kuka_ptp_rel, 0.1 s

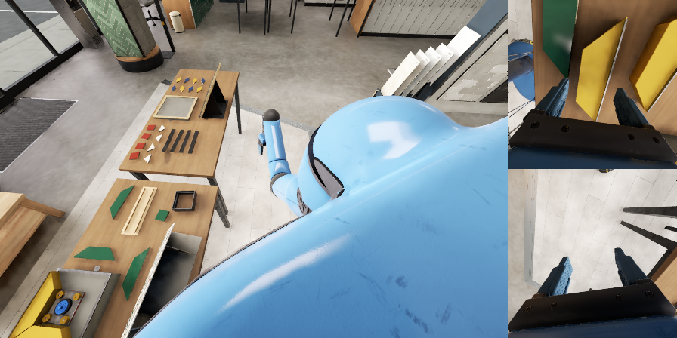R joints 35 24 82 0 -107 -19, 486 -501 209, 0 0 -100, 28 96 0, 74. L joints 91 -6 98 0 -92 -134, 72 535 80, 0 0 -100, 68 74 0, 78. Torso joints 845. Base. Camera 83 -46 942, 41 -36 -84, -66 -75 0

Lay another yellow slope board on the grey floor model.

R: PTP_REL {A1 -0.03, A2 -0.03, A3 0.09, A4 -0.01, A5 -0.04, A6 0.02}
L: PTP_REL {A1 0.00, A2 0.38, A3 -1.89, A4 0.00, A5 1.49, A6 -0.01}
